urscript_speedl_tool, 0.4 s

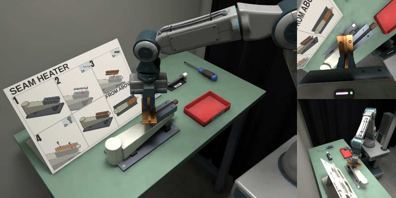R -4 580 631, 0 100 0, 100 0 4, 9. Camera 730, -1 66 76, 100 1 0

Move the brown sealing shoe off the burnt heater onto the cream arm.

speedl(in_tool([-0.072, -0.100, 0.069, 0.01, 0.00, -1.47]), a=5)
rq_move(255)
